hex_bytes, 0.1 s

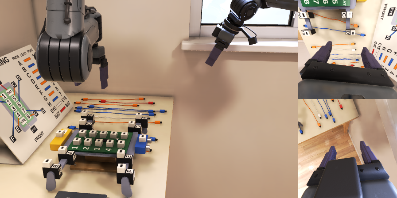R 236 271 1052, -37 89 27, 36 -14 92, 73. L -193 321 911, 0 100 0, -95 0 30, 87. Base. Camera 504, 0 38 92, 100 0 0

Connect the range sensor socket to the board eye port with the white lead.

8057DD82281B80C7FF4E67A482D81180180089E131800800800
